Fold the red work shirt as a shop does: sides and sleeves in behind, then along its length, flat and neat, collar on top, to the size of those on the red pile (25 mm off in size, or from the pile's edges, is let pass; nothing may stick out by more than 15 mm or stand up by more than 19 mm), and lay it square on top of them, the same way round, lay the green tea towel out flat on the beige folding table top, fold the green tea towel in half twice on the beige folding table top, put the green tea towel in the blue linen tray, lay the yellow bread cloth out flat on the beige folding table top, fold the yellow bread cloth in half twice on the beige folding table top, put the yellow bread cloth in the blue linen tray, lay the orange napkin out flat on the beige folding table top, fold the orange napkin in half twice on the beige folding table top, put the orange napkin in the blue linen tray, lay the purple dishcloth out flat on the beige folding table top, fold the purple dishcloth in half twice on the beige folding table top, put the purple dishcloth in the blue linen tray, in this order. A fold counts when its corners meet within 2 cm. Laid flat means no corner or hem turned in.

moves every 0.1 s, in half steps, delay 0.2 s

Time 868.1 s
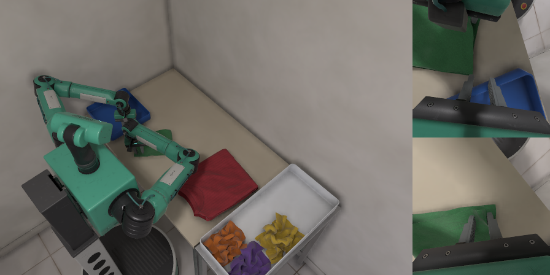C552 R405882524504600501400504491028e476820467 L388868554501600491400501491030e297791557

R497500496500502514500
R497500496498502514505
R495498497498500512514
R494500497
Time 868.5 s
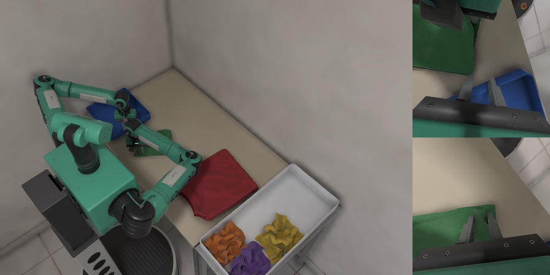C552 R405882524495600500400495492026e479823464 L388868554501600491400501491030e297791557

R491500495501500504509
R489500495
R491498495
R492490497500500502500
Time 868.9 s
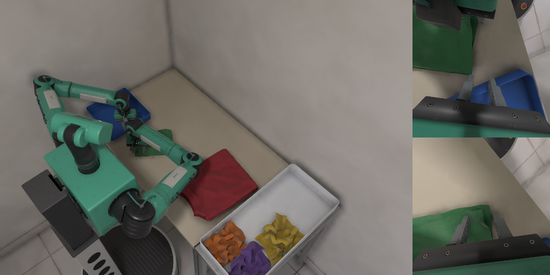C552 R403881524491600499401490492048e479824464 L388868554501600491400501491030e297791557

R494480497
R497472496
R499470496500500502505
R500472498
